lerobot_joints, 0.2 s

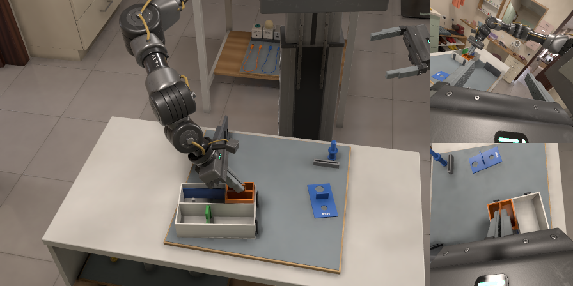R joints 78 36 -92 66 -59 24 -146, 617 -229 948, 1 56 -83, 100 -2 0, 3. L joints 10 44 -7 140 -49 11 -98, 370 123 1153, 19 -98 -7, -94 -20 27, 110. Torso joints 830. Camera 1471 -172 1918, -72 -9 -69, -6 100 -6
{"right_j1.pos": 78.0, "right_j2.pos": 35.7, "right_j3.pos": -92.1, "right_j4.pos": 66.3, "right_j5.pos": -59.2, "right_j6.pos": 23.8, "right_j7.pos": -145.6, "right_grip.pos": 3, "left_j1.pos": 10.3, "left_j2.pos": 44.4, "left_j3.pos": -6.7, "left_j4.pos": 139.6, "left_j5.pos": -49.4, "left_j6.pos": 11.1, "left_j7.pos": -97.8, "left_grip.pos": 100, "t1.pos": 829.5}

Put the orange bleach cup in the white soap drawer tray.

{"right_j1.pos": 77.5, "right_j2.pos": 35.5, "right_j3.pos": -92.3, "right_j4.pos": 66.0, "right_j5.pos": -58.7, "right_j6.pos": 23.8, "right_j7.pos": -145.9, "right_grip.pos": 0, "left_j1.pos": 10.3, "left_j2.pos": 44.4, "left_j3.pos": -6.7, "left_j4.pos": 139.7, "left_j5.pos": -49.4, "left_j6.pos": 11.1, "left_j7.pos": -97.8, "left_grip.pos": 100, "t1.pos": 829.5}
